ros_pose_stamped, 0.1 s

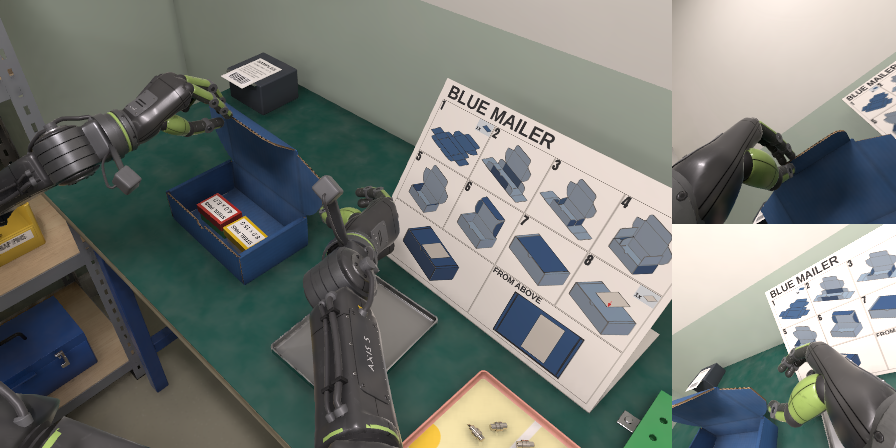R 583 -173 956, 38 82 -42, 91 -42 0, 44, tips 15 17 124, 24 76 125, 6 76 125, -10 40 66, -21 39 59. L 558 49 1034, 81 -14 -58, -57 10 -82, 2, tips 15 -37 124, 25 -54 126, 6 -54 125, -10 -43 56, -22 -42 51. Base. Camera 84 -545 1506, 57 45 -69, 61 -79 0
right_pose: {position: {x: 0.5827, y: -0.1728, z: 0.9557}, orientation: {x: -0.712, y: -0.453, z: -0.452, w: 0.289}}
right_gripper: {position: 0.0437}
right_thumb: {thumb_x: 0.0152, thumb_y: 0.0174, thumb_z: 0.1241}
right_index: {index_x: 0.0235, index_y: 0.0761, index_z: 0.1255}
right_middle: {middle_x: 0.0065, middle_y: 0.0761, middle_z: 0.1253}
right_ring: {ring_x: -0.0099, ring_y: 0.0403, ring_z: 0.0663}
right_little: {little_x: -0.0207, little_y: 0.0389, little_z: 0.0594}
left_pose: {position: {x: 0.5576, y: 0.0491, z: 1.0343}, orientation: {x: -0.570, y: 0.680, z: -0.353, w: 0.297}}
left_gripper: {position: 0.0023}
left_thumb: {thumb_x: 0.0154, thumb_y: -0.0365, thumb_z: 0.1243}
left_index: {index_x: 0.0246, index_y: -0.0539, index_z: 0.1259}
left_middle: {middle_x: 0.0062, middle_y: -0.0538, middle_z: 0.1251}
left_ring: {ring_x: -0.0104, ring_y: -0.0434, ring_z: 0.0556}
left_little: {little_x: -0.0220, little_y: -0.0421, little_z: 0.0510}
base: {forward: 0.0000, left: 0.0000, turn_left: 0.000}

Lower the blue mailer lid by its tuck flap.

right_pose: {position: {x: 0.5828, y: -0.1729, z: 0.9557}, orientation: {x: -0.712, y: -0.453, z: -0.452, w: 0.289}}
right_thumb: {thumb_x: 0.0149, thumb_y: 0.0176, thumb_z: 0.1241}
right_index: {index_x: 0.0235, index_y: 0.0756, index_z: 0.1256}
right_middle: {middle_x: 0.0065, middle_y: 0.0758, middle_z: 0.1252}
right_ring: {ring_x: -0.0099, ring_y: 0.0404, ring_z: 0.0665}
right_little: {little_x: -0.0212, little_y: 0.0389, little_z: 0.0597}
left_pose: {position: {x: 0.5379, y: 0.0529, z: 1.0477}, orientation: {x: -0.577, y: 0.689, z: -0.336, w: 0.282}}
left_gripper: {position: 0.0345}
left_thumb: {thumb_x: 0.0154, thumb_y: -0.0175, thumb_z: 0.1243}
left_index: {index_x: 0.0256, index_y: -0.0768, index_z: 0.1249}
left_middle: {middle_x: 0.0062, middle_y: -0.0728, middle_z: 0.1251}
left_ring: {ring_x: -0.0104, ring_y: -0.0414, ring_z: 0.0595}
left_little: {little_x: -0.0220, little_y: -0.0401, little_z: 0.0540}
base: {forward: -0.0002, left: -0.0001, turn_left: 0.000}
